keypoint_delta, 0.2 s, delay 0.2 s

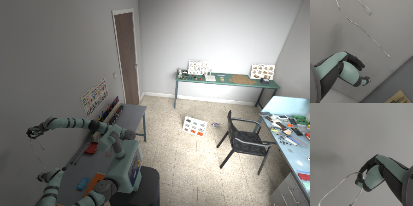R -847 765 730, -46 84 -28, -88 -39 26, 0, tips 15 32 90, 16 43 92, 6 38 54. L -751 1002 568, -33 94 8, 92 34 -20, 28, tips 12 -18 104, 17 -59 105, 4 -60 105. Base. Camera 2147, -1 55 83, 100 1 0

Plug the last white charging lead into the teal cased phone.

R509500500502501500502501500t501504498i501496498m500500500 L501500499503501500495498501t500500500i500500500m499499500 B500500500
